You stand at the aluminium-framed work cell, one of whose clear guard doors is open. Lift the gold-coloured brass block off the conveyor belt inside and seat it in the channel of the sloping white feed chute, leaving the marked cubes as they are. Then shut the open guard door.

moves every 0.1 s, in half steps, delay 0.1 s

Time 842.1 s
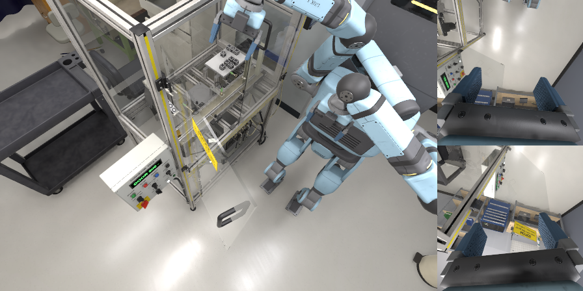C562 R512614385468592478591524467094e611620416 L590663354500600500574500433094e659660297

R498540500e498542502 L500540502e500542500
R498542500e498542500 L500542500e500542500
R500544500e500542498 L500544500e500542500
R502540500e498542500 L500540500e500540500
R502538500e498542502 L500540500e500540500
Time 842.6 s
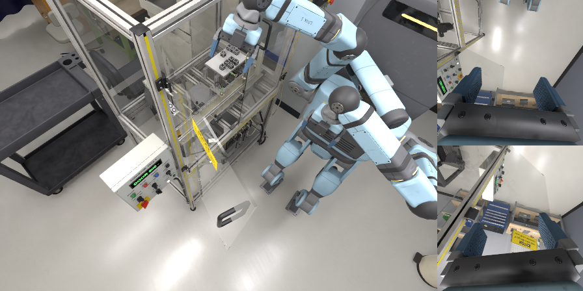C562 R512625385468592478591524467094e611632416 L590674354500600500574500433094e659672297

R500540500e498542502 L500540500e500542500
R498542500e498542500 L500542500e500542500
R498544500e500542498 L500544500e500542498
R500542500e500540500 L500542500e500542500
R502540500e500540500 L500540500e500542500
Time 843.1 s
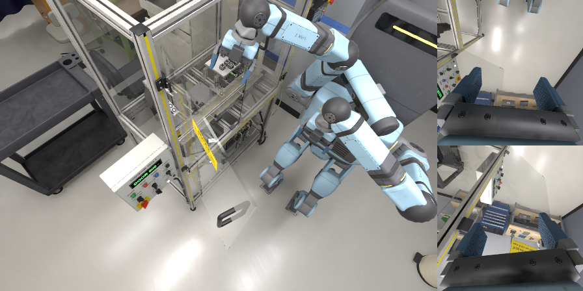C562 R512637385468592478591524467094e611644416 L590686354500600500574500433094e659684297

R502540500e498540500 L500540500e500540500
R500540500e498540500 L500540500e500540500
R498540500e498540502 L500538500e500540500
R500538500e496540501 L500536500e500538502
R500530500e493540503 L500532500e501536504
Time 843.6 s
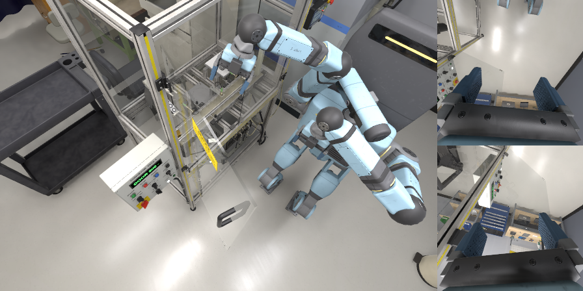C562 R512648385468592478591524467094e611655417 L590697354500600500574500433094e659695298

R500520500e491530503 L500522500e499526504
R500512502e496514501 L500510500
hold
hold
R502500498
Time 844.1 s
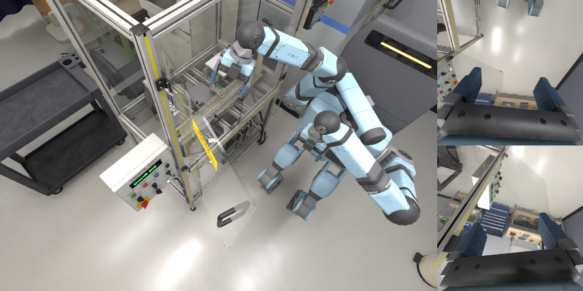C562 R512651385468592478591524467094e610659417 L590700355500600500574500433094e659698298

hold
hold
R500510502502498498500
R500524502504494499500
R497540504506490499500
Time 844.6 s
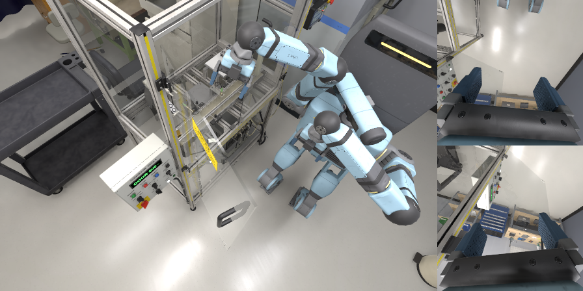C562 R512653385469593479592524470094e611659416 L590700354500600500574500433094e659699298

R495554505511486498496
R492568509513484498500e516502493
R490580510514480499494e516500499
R489584514515478497500e509498506
R487586516515480497500e502500502
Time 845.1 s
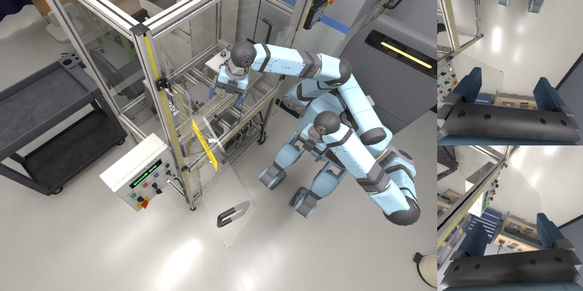C562 R510673388474595485596524489088e615660415 L590700354500600500574500433094e659699298

R482584519513480496500e498500498
R483582517513480496496e494504491
R480580519511480496500e488508486
R480578519509480494500e481506491
R476574522507482493500
